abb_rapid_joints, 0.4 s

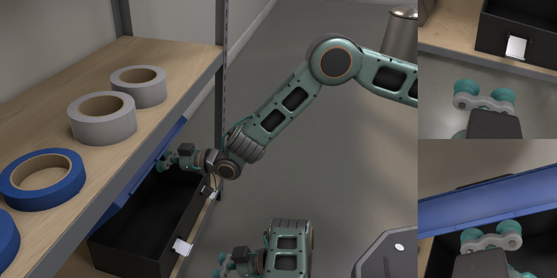R joints 111 -4 15 81 16 49 2, 787 -150 374, 98 0 -20, 0 -100 0, 40. L joints 79 6 67 96 65 73 -2, 574 15 222, 86 0 -50, 0 -100 0, 40. Torso joints 80. Camera 439 486 932, 27 -78 -57, -95 -32 0
T_ROB_R: MoveAbsJ [110.9,-3.7,14.6,80.8,16.5,48.8,2.0], vmax, fine, tool0;
T_ROB_R: g_MoveTo 40.0;
T_ROB_L: MoveAbsJ [78.7,5.7,67.1,95.6,65.2,73.3,-2.0], vmax, fine, tool0;
T_ROB_L: g_MoveTo 40.0;
Set_torso [80.5];

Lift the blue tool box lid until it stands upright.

T_ROB_R: MoveAbsJ [107.1,-5.1,12.3,63.6,12.6,39.5,-1.1], vmax, fine, tool0;
T_ROB_L: MoveAbsJ [78.7,5.7,67.0,95.6,65.2,73.3,-2.0], vmax, fine, tool0;
